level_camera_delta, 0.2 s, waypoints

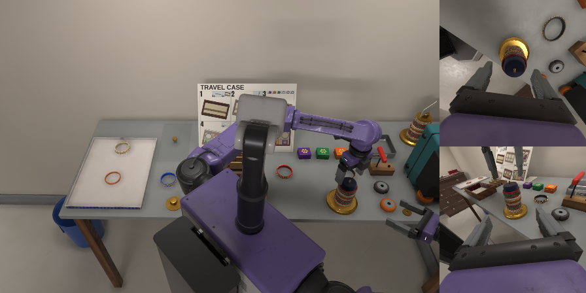R 577 981 641, -69 21 69, 71 0 71, 94. L 440 938 771, 0 100 0, 90 0 44, 83. Base. Camera 1858, -2 71 70, 100 2 0

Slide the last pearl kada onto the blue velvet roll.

R499500501500500500500 L451482526500490500500 B500500500
